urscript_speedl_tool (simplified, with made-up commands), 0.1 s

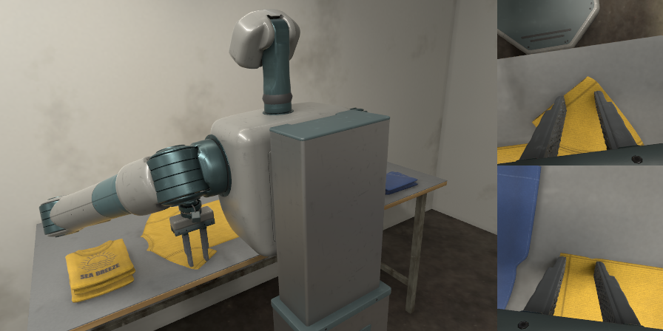R 4 651 1144, 0 100 0, -87 0 -49, 41. L -214 651 940, 0 100 0, -87 0 -49, 42. Base. Camera 665, -3 34 94, 100 8 0

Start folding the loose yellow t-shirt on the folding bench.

right: speedl(in_tool([0.005, 0.009, -0.015, 0.03, 0.00, 0.01]), a=5)
right: rq_move(186)
left: speedl(in_tool([0.004, -0.009, 0.001, 0.03, 0.01, 0.01]), a=5)
left: rq_move(186)
set_base([0.000, 0.000, 0.00])
